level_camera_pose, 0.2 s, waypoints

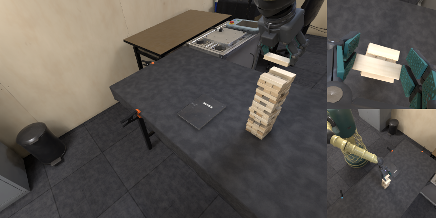R 322 279 488, 47 82 33, 57 0 -82, 74. Camera 648, -10 69 72, 99 14 0
R580570372547582533557500418074

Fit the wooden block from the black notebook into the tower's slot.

R582573371547582533557500418070
